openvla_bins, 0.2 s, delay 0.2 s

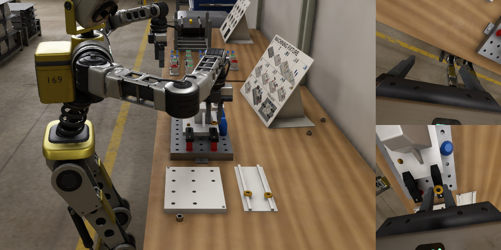R 86 -16 1439, 0 91 41, 100 -1 2, 23. L -119 -270 1841, -2 91 41, 21 40 -89, 110. Base. Camera 690, 2 -91 -41

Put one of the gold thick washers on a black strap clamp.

128 132 130 127 129 127 0 128 128 128 128 128 128 255 128 128 128
